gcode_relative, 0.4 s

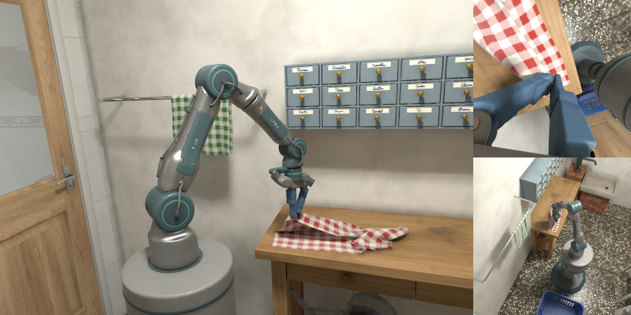R 55 -461 972, -7 4 -100, -13 99 5, 2. Camera -977 181 1509, 90 -37 -25, -40 -92 -7

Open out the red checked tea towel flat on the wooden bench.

G91 G1 X55.1 Y-25.0 Z38.4 A-8.4 B7.7 C24.2 S0.0
